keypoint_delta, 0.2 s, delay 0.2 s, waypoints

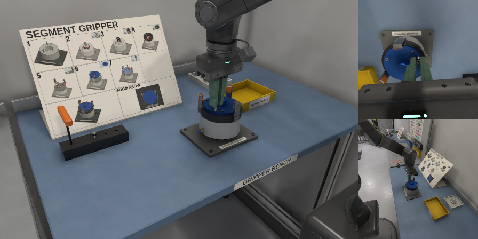R 96 329 650, 0 100 0, -81 0 -59, 9. Base. Camera 459, 1 51 86, 100 -1 0

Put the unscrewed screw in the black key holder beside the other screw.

R500474500493500495507500505 B500500500
